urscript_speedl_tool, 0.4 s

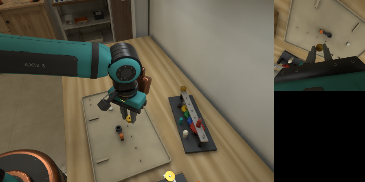R -46 476 374, -1 100 0, -87 -1 50, 24. Camera 1381, -3 69 73, 100 4 0

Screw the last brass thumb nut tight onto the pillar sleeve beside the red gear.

speedl(in_tool([-0.034, -0.155, -0.019, 0.01, 0.01, -0.68]), a=5)
rq_move(255)
